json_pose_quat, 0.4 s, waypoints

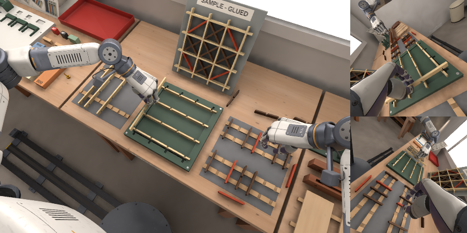R 554 -309 137, -1 0 -100, -1 100 0, 7, tips 15 31 124, 16 62 125, 6 44 74, -10 40 66, -21 39 59. L 534 127 68, -1 -5 -100, -1 100 -5, 1, tips 14 -38 124, 23 -54 126, 5 -54 125, -9 -41 59, -21 -38 54. Camera 262 -196 740, 36 27 -89, 52 -85 -5
{"right": {"position": [0.554, -0.309, 0.137], "rotation": [0.003, 0.003, -1.000, -0.001], "gripper": 0.007, "thumb": [0.015, 0.031, 0.124], "index": [0.016, 0.062, 0.125], "middle": [0.006, 0.044, 0.074], "ring": [-0.010, 0.040, 0.066], "little": [-0.021, 0.039, 0.059]}, "left": {"position": [0.534, 0.127, 0.068], "rotation": [0.004, 0.006, -1.000, 0.027], "gripper": 0.001, "thumb": [0.014, -0.038, 0.124], "index": [0.023, -0.054, 0.126], "middle": [0.005, -0.054, 0.125], "ring": [-0.009, -0.041, 0.059], "little": [-0.021, -0.038, 0.054]}}

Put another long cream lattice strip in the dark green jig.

{"right": {"position": [0.554, -0.308, 0.138], "thumb": [0.015, 0.032, 0.125], "index": [0.015, 0.062, 0.125], "middle": [0.006, 0.043, 0.074]}, "left": {"position": [0.533, 0.122, 0.053], "rotation": [0.001, 0.010, -1.000, 0.025], "gripper": 0.000, "thumb": [0.017, -0.057, 0.116], "index": [0.021, -0.043, 0.121], "middle": [0.005, -0.044, 0.120], "ring": [-0.010, -0.040, 0.058], "little": [-0.020, -0.038, 0.054]}}
